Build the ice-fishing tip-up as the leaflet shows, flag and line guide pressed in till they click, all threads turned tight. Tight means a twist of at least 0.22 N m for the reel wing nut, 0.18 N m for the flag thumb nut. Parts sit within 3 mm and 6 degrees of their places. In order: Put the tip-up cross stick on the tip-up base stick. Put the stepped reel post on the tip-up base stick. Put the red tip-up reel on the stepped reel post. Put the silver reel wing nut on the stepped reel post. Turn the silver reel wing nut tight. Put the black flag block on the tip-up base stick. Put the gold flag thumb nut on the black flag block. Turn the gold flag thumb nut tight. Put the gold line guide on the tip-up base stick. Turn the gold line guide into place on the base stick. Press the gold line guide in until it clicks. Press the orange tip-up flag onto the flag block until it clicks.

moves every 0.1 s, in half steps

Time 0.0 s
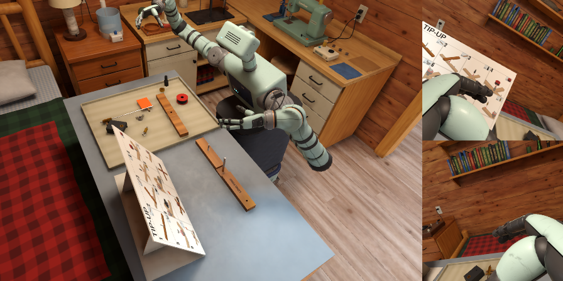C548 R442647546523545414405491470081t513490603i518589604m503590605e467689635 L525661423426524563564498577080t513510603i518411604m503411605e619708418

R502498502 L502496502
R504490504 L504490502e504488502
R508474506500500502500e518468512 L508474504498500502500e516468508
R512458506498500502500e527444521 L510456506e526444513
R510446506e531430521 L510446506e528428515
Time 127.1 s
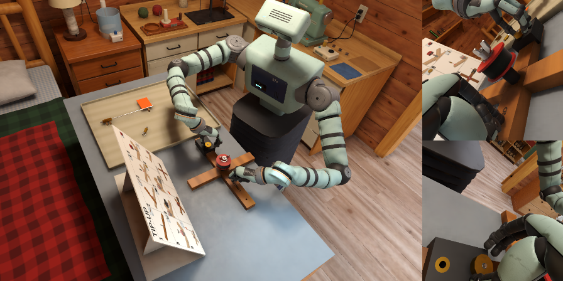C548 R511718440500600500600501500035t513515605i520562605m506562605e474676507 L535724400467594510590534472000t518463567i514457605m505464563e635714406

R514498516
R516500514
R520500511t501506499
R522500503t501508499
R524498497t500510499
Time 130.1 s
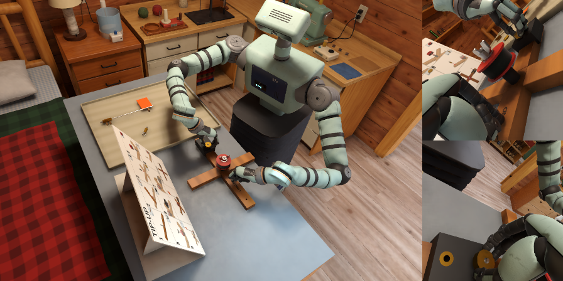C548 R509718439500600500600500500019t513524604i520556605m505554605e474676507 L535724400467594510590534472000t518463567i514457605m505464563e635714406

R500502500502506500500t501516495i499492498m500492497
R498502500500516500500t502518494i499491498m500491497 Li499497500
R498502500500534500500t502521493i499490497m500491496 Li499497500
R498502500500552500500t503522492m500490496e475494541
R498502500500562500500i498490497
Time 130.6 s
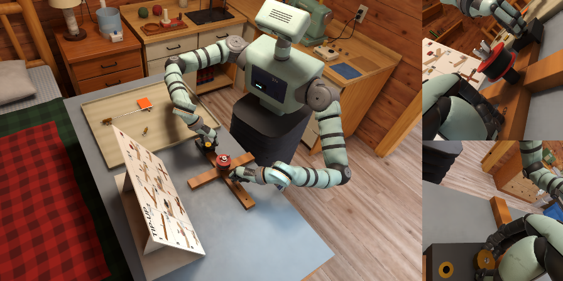C548 R509718439500600500597500475018t511524604i520555605m505553605e471676513 L535724400467594510590534472000t518463567i514457605m505464563e635714406

R498502500500564500500
R500502500500564500500
R500502500500566500500
R500502500500566500500
R500502500498564500500
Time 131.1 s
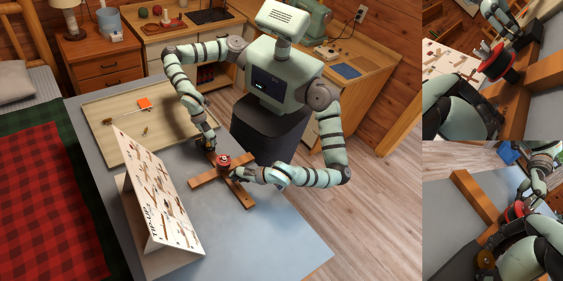C548 R509718440499600501559501419018t510524604i520555605m505553605e466670522 L535724400467594510590534472000t518463567i514457605m505464563e635715406

R500502500498564500500
R500502500500564498500t506521492
R500502498500566498500
R500502498500566500500
R500502498500564500500
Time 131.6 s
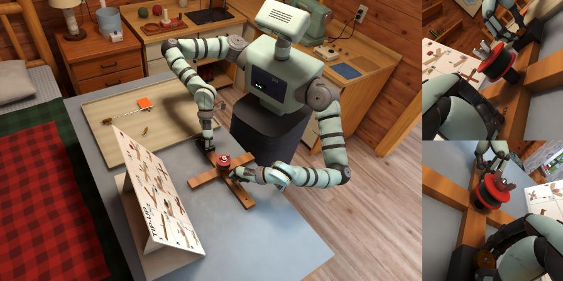C548 R509718440500600500501500400018t511524604i520555605m505553605e466661523 L535724400467594510590534472000t518463567i514457605m505464563e635714406

R500502498500564500500
R500500498500566502500 Li499496500
R500502498500564502500
R500502498500552500500
R500500498500538500500
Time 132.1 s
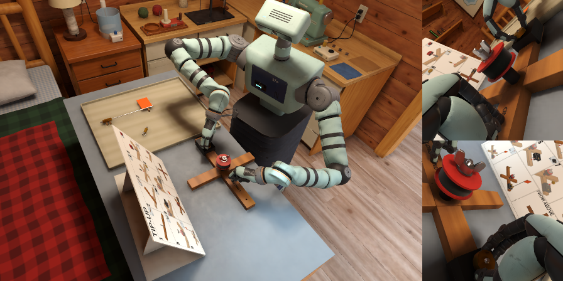C548 R509718440500600500449500414018t511524604i520555605m505553605e471656514 L535724400467594510590534472000t518463567i514457605m505464563e635714406

R500500498500520500500
hold
hold
R500502498502514500500
R500502498502530500500t507522493
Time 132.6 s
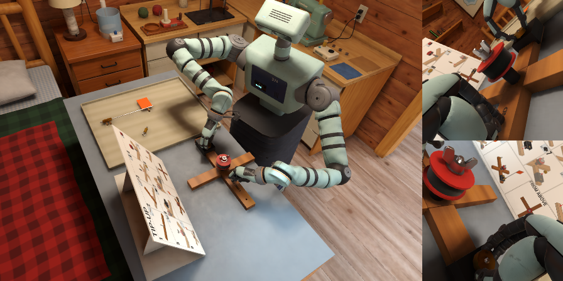C548 R509718440500600500439500421018t511524604i520555605m505553605e473654511 L535724400467594510590534472000t518463567i514457605m505464563e635714406

R500502498500546500500
R500502498500556500500
R500502498502550502500
R500500498500536502500
R498500498500520500500
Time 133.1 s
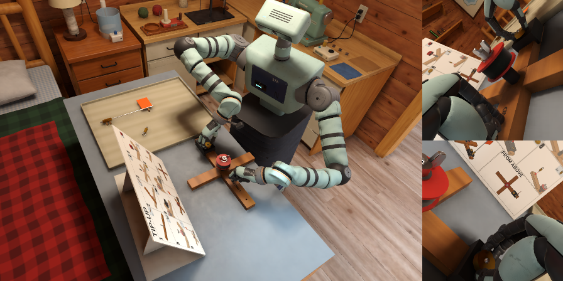C548 R509718440500600500413500451018t510524604i520555605m505554605e482648502 L535724400467594510590534472000t518463567i514457605m505464563e635715406

R498502498
hold
Rt509522492
R498502498500504500500
R498502498500516500500
R498502498500528500500
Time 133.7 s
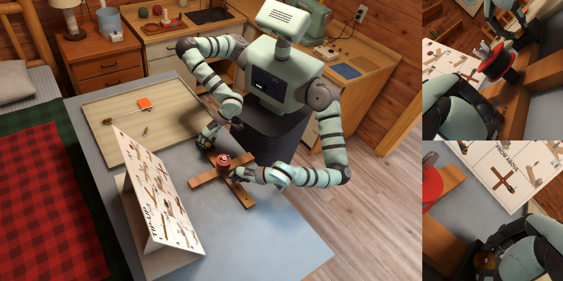C548 R509718440500600500409500459018t510524604i520554605m506554605e484646500 L535724400467594510590534472000t518463567i514457605m505464563e635715406

R498502498500544500500
R498502498500556500500t510522492
R500502498500550500500
R498502498500538500500e553466475
R498500498500522500500t512521493
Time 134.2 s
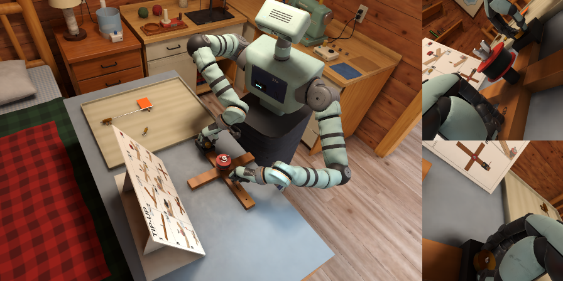C548 R509718440500600500400500498017t508525604i520554605m506554605e495639493 L535724400467594510590534472000t518463567i514457605m505464563e635715406

Li499497500
Rt514521492m499489495
hold
R498500500500500500500
hold
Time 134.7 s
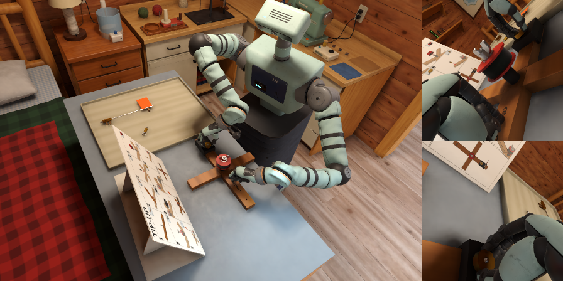C548 R509718440499600500400499499017t509525604i520554605m505554605e497638493 L535724400467594510590534472000t518463567i514457605m505464563e635715406

hold
Li500498500
Rt511518494i498492497m499491496
Rt505507499i499496499m500496499
Rt500499500i500501500m500501500
hold
Rt501499500i500502500m500502500
Rt501498500i500502500m500502500
Rt502495500i500505500m500505500
Rt503494500i500505500m500505500
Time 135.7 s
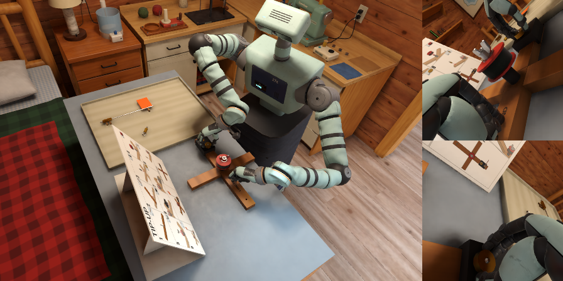C548 R509718440500600500400500499024t509521604i520558605m505557605e497638493 L535724400467594510590534472000t518463567i514457605m505464563e635715406

Rt503496500i500503500
Rt503499500
hold
Li499498500
hold
R498500498500486500500
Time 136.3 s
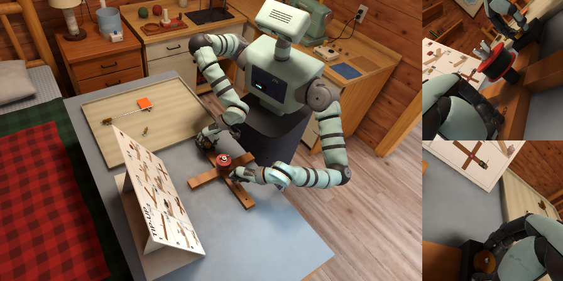C548 R509718440500600500400500499031t512517604i520561605m505561605e497638493 L535724400467594510590534472000t518463567i514457605m505464563e635715406

R498500498500468500500
R498500500500444498500
R496500500500422498500
R496500500500412498500
R498500500500408498500
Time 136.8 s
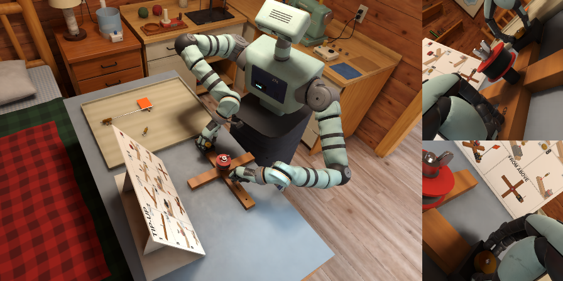C548 R509718439500600501422501437031t512517604i520561605m505561605e483644503 L535724400467594510590534472000t518463567i514457605m505464563e635715406

R498500500500408498500
R498500500498410500500
R498500500498410498500
R498498500500408498500
R498500500500408498500
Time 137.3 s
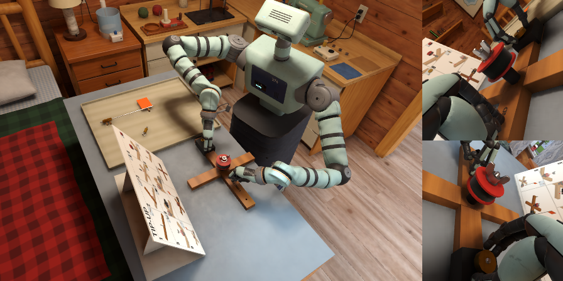C548 R509718440499600501499501400031t512517604i520561605m505561605e468656520 L535724400467594510590534472000t518463567i514457605m505464563e635715406

R498500500500410496500
R498498498500410496500
R498498496498410498500
R498498496498410498500
R500500498500408496500
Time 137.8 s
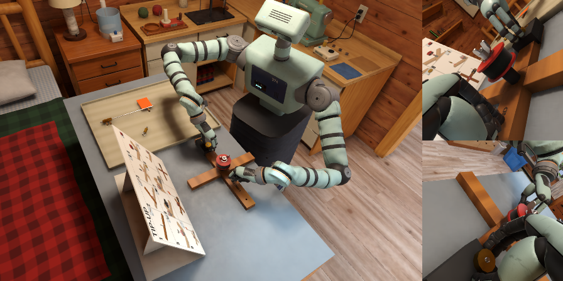C548 R509718440499600500576501435031t512517604i520561605m505561605e466666522 L535724400467594510590534472000t518463567i514457605m505464563e635715406

R500500500502408496500
R500498498500410498500
R500498498500424500500
R502500498502444500500
R500500500502468500500
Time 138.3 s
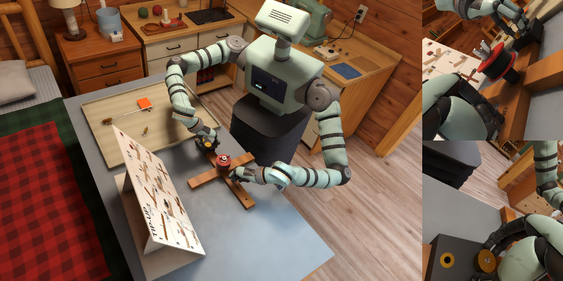C548 R509718439500600500600500498031t512517604i520561605m505561605e473674508 L535724400467594510590534472000t518463567i514457605m505464563e635715406

hold
hold
hold
R500498498500500500500t500501500i500499500m500499500
Rt500504500i500496500m500496500
hold
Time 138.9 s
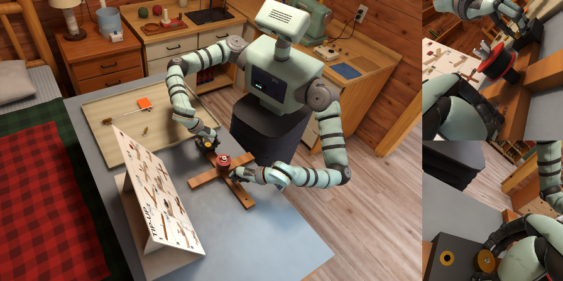C548 R509718439500600500600500500029t513519604i520560605m505560605e474674507 L535724400467594510590534472000t518463567i514457605m505464563e635715406

Rt500504500i500496500m500496500
Rt500503500i500496500m500496500
Rt500498500i500496500m500496500
Rt500501500i499500500m500499500
R498500500t501510498i499497499m500497499
Rt502519495i499492498m500493497
Rt502522493i499489497m499490496
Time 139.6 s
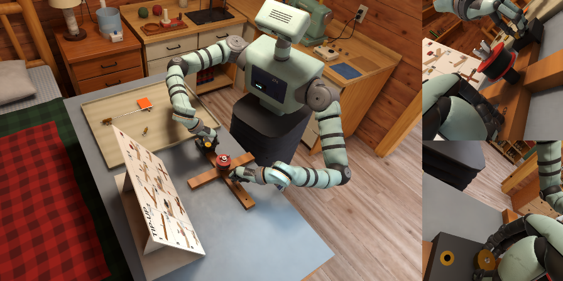C548 R509718439500600500600500500020t512523604i520555605m506555605e474674507 L535724400467594510590534472000t518463567i514457605m505464563e635715406

hold
Rt503521493i498488496m499488495
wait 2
Rm500490496
R498500500500502500500
R498500500500506500500
R498500500500522500500
R498500500500540500500e481490530
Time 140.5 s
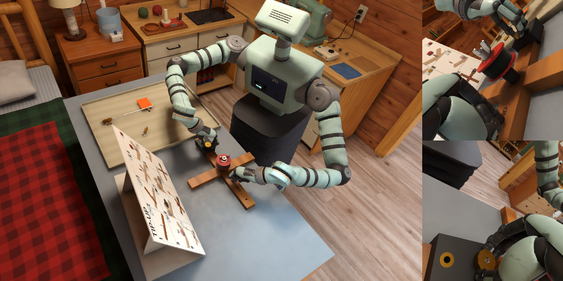C548 R509718439500600500600500492018t510523604i520554605m505554605e473674509 L535724400467594510590534472000t518463567i514457605m505464563e635715406

R498500500500552500500
R498500500500558500500
R498500498500560500500t507521493i498490497m500488495
R498498498500558500500
R498498498500550500500t510521493
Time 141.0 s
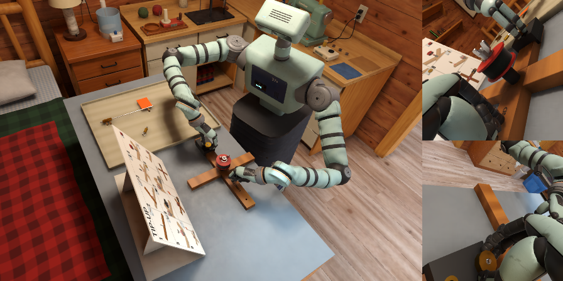C548 R509718440499600501585501448017t507524604i521553605m505555605e467669519 L535724400467594510590534472000t518463567i514457605m505464563e635715406

R498498498500538498500 Li500498500
R498498500500520498500t512520493i497489496
R500498500500508500500
hold
Rt514521493
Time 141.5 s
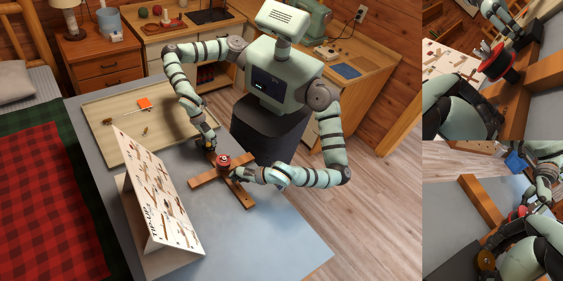C548 R509718439500600500571500430017t507524604i520554605m506554605e466667521 L535724400467594510590534472000t518463567i514457605m505464563e635715406

Rt512518494i498491497m499491496
Rt505508499i499496499m499496499 Li499497500
R498498500t499500500i500501500m500501500
R498496500t500499500i500501500
R498492500t501498500i500502500m500502500
R500488500t501498500i500502500m500502500 L498518500
R500482500t501495500i500504500m500504500 L498512500
R498474500t503492500i500508500m500508500 L500496500
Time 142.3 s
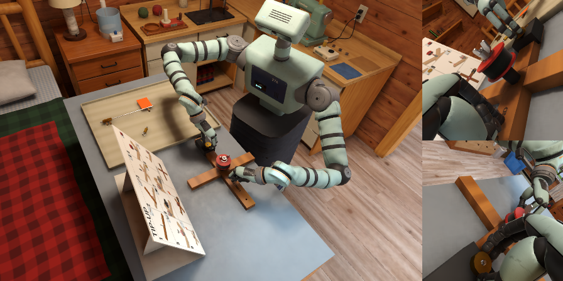C548 R509716439500600501571500429024t507521604i521557605m506557605e466665522 L535724400468594510590534472000t518463567i514458605m505464563e635714406

R500468500t504493500 L500478500
R502470502t504495501 L500456502
R502476504t503498501m499502500 L502442504i500501500
R502486504 L504452504
R500494504t502500500 L502468504i500501500
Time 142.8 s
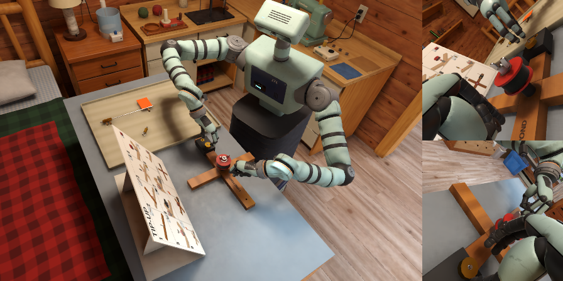C548 R509710439500600501571501429038t511514605i521564605m505564605e466662522 L535714400469595510590533472000t518463567i514459605m505464563e635708402

L500482502
hold
hold
hold
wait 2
R502498502
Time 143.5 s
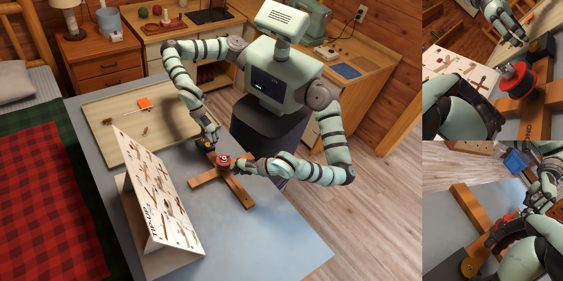C548 R509710439500600501571501429038t513514604i521564605m505564605e466662522 L535712400469595510590533472000t518463567i514459605m505464563e635706402

R504498504
L500498502
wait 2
Ri499501500
Rt500496501i498506502m500494497 L500498502
Rt500487501i496515501m499479485
Rt500480500i496519500m499475472
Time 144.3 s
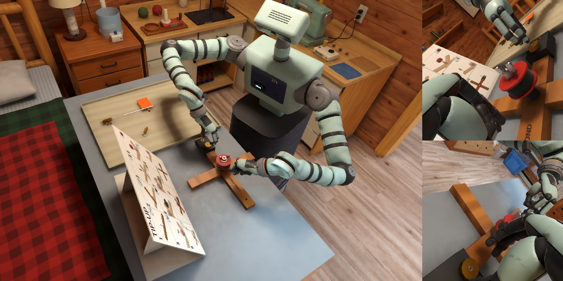C548 R509710439500600501571501429042t513509605i519571607m505556601e466662522 L535713400469595510590533472000t518463567i514459605m505464563e634706402

Rt500480498i495518497m500480463
Ri496511497m501491475
hold
Rm501499495
Rm500500496
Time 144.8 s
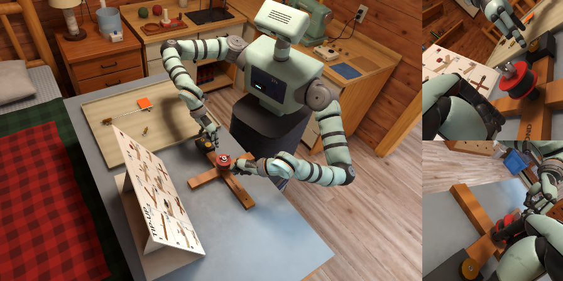C548 R509710439500600501571501429059t512490603i513587605m505536566e466662522 L535713400469595510590533472000t518463567i514459605m505464563e634706402

Lt500500501i500499500
Lt500499509i499489502
Lt498511528i498472503
Lt496533536i498460501
Lt496544527i499466499
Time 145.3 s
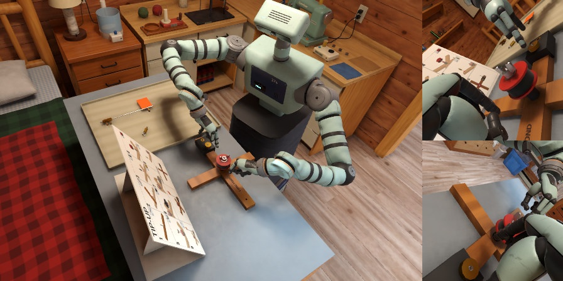C548 R509710439500600501571501429060t512490603i513587605m505537562e466662522 L535713400469595510590533472009t516471593i513435608m505464563e634706402

Lt497537511i500476496
Lt499522499
hold
hold
hold
